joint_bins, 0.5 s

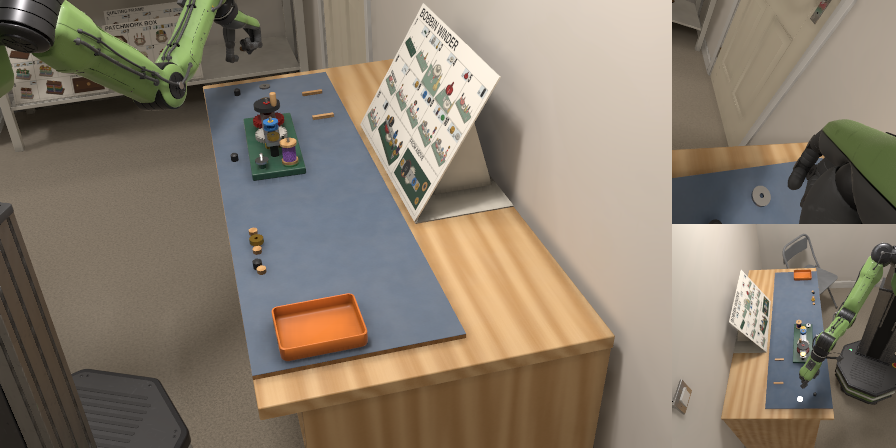R joints 41 11 77 -83 14, 677 -275 107, -1 0 -100, 95 -33 -1, 23, tips 16 20 107, 17 73 108, 6 43 74, -10 40 66. Torso joints 700. Base. Camera -965 -953 780, 80 23 -55, 24 -97 -6

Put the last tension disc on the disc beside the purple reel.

162 127 19 204 120 60 128 128 128 128 128 128 128 128 128 128 128 128 128 128 128 128
